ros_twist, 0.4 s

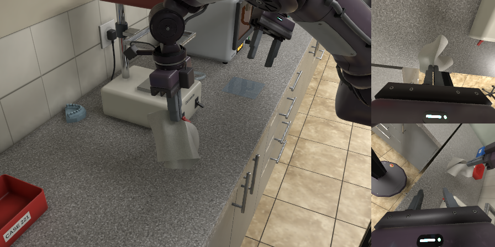R 342 -26 251, 4 63 -77, 68 55 49, 50. L 453 244 199, -10 0 -99, 4 -100 0, 2. Camera 144 852 647, 35 -74 -57, -90 -43 2

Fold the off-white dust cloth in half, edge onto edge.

right_twist: {linear: {x: 0.010, y: 0.056, z: -0.078}, angular: {x: 0.48, y: 0.31, z: -0.41}}
right_gripper: {position: 0.050}
left_twist: {linear: {x: -0.001, y: 0.007, z: 0.029}, angular: {x: 0.00, y: -0.09, z: 0.01}}
left_gripper: {position: 0.001}
